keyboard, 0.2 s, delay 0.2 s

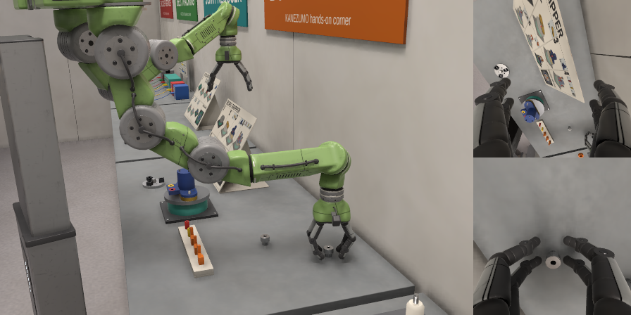R 224 620 1131, 0 100 0, -100 0 1, 35, tips 18 -26 146, 18 26 147, -18 26 147, -18 -26 147. L -34 282 1761, 0 100 0, 99 0 -12, 126, tips 18 74 147, 18 -74 147, -18 -74 147, -18 74 147. Base. Camera 645, -1 30 95, 100 3 0

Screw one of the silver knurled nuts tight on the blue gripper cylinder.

R> f1 w1 x12 thumb 0 2 0 index 0 -2 0 middle 0 -2 0 ring 0 2 0
